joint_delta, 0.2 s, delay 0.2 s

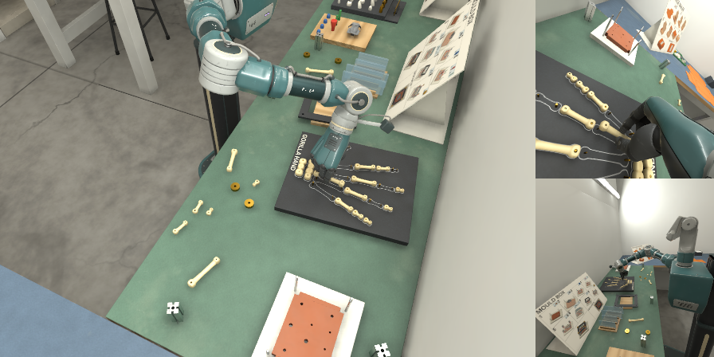R joints 103 41 -118 88 74 -95 130, 585 -280 55, -2 3 -100, 9 -100 -3, 0, tips 16 38 124, 17 57 126, 7 45 63, -10 43 56, -22 42 51. Torso joints 656. Base. Camera 845 -867 877, -38 47 -80, 79 62 -1

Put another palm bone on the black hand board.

R498497499502489509490500t502513495i502487495m500500500r500500500l500500500 B500500500
